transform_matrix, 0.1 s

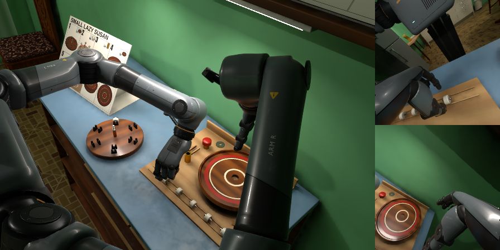R 557 -242 337, 0 0 -100, 100 0 0, 96, tips 17 -13 122, 29 106 123, 6 107 125, -18 107 121. L 457 -25 59, 0 1 -100, 93 37 0, 20, tips 17 -21 124, 26 -72 125, 6 -44 75, -13 -40 67. Base. Camera 126 -526 776, 47 59 -65, 80 -60 4
right matrix: 0.000 1.000 0.000 0.557 1.000 0.000 0.000 -0.242 0.000 0.000 -1.000 0.337; gripper: 0.096; thumb: 0.017 -0.013 0.122; index: 0.029 0.106 0.123; middle: 0.006 0.107 0.125; ring: -0.018 0.107 0.121
left matrix: -0.369 0.929 -0.005 0.457 0.929 0.369 0.006 -0.025 0.007 -0.002 -1.000 0.059; gripper: 0.020; thumb: 0.017 -0.021 0.124; index: 0.026 -0.072 0.125; middle: 0.006 -0.044 0.075; ring: -0.013 -0.040 0.067
base: 0.000 0.000 0.000

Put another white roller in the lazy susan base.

left matrix: -0.369 0.929 0.000 0.457 0.929 0.369 0.001 -0.024 0.001 0.000 -1.000 0.052; thumb: 0.017 -0.020 0.124; index: 0.026 -0.071 0.125
